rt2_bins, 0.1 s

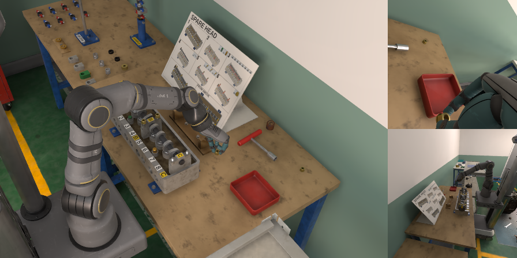R 481 -11 141, 0 1 -100, 55 -83 -1, 2, tips 13 28 104, 14 49 105, 6 38 53. Base. Camera -59 -666 1101, 39 58 -72, 83 -55 2

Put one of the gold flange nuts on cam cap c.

0 115 132 136 128 128 104 255 128 128 128 128 128 128 128 128 128 128 128 128
